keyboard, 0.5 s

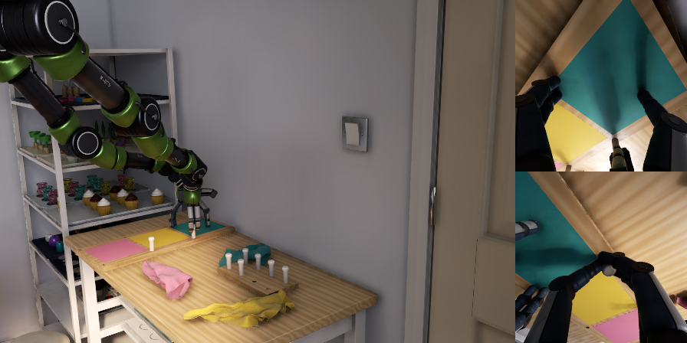R -232 548 1658, 0 100 0, 21 0 -98, 0, tips 0 -3 144, 12 5 145, -12 17 146. L -258 570 1769, 0 100 1, 99 0 -13, 110, tips 0 63 146, 12 -65 146, -12 -65 146. Base. Camera 1383, -1 21 98, 100 3 0

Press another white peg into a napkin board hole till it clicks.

R> f2 s1 L> x1
